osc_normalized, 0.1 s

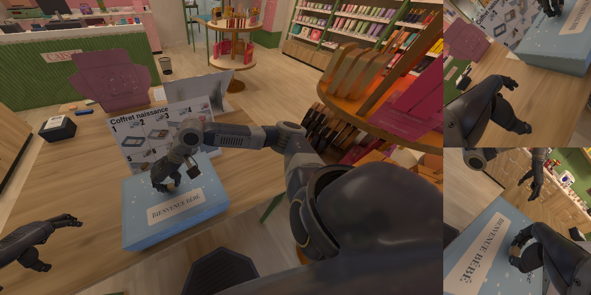R 399 24 131, 0 0 -100, 6 100 0, 18, tips 15 28 124, 24 60 125, 6 61 125, -10 43 56, -22 42 51. L 367 346 114, 1 0 -100, -86 52 0, 91, tips 15 6 124, 24 -100 125, 6 -99 125, -10 -40 66, -22 -39 59. Base. Head -26 49. Camera 104 -33 615, 59 -29 -75, -44 -90 0

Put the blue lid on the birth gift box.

[-0.002, -0.002, -0.015, 0.000, 0.000, 0.000, 0.93, 0.000, 0.000, 0.000, 0.000, 0.000, 0.000, 0.000, 0.000, 0.000, 0.000, 0.000, 0.000, 0.000, 0.000, 0.000, 0.000, 0.000, 0.000, 0.000, 0.000, 0.000, -0.89, 0.000, 0.000, 0.000, 0.000, 0.000, 0.000, 0.000, 0.000, 0.000, 0.000, 0.000, 0.000, 0.000, 0.000, 0.000, 0.000, 0.000, 0.000, 0.000, 0.000]
